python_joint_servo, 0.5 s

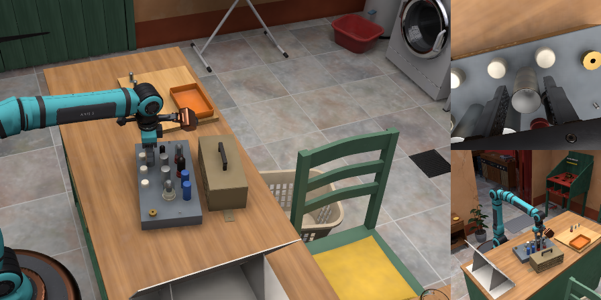R joints 8 -3 103 0 80 19, 617 -78 98, 0 0 -100, 45 89 0, 44. Base. Camera -6 -1228 1312, 47 57 -67, 80 -60 5
arm.servo_j([0.138, -0.056, 1.804, -0.001, 1.393, 0.331])
arm.gripper.move(0.044)
base.move(0.000, 0.000, 0.000)

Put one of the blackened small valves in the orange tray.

arm.servo_j([0.126, -0.004, 1.683, 0.000, 1.463, 0.334])
arm.gripper.move(0.036)
